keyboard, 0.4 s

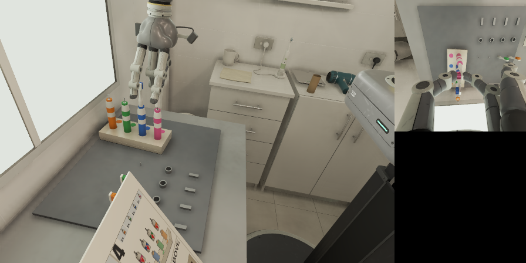R -89 277 619, -2 100 -5, -24 -6 -97, 8, tips 0 -18 175, 30 103 174, 0 14 177, -30 94 176. Base. Camera 523, 6 58 81, 100 -10 0

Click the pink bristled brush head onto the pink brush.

> f12 x8
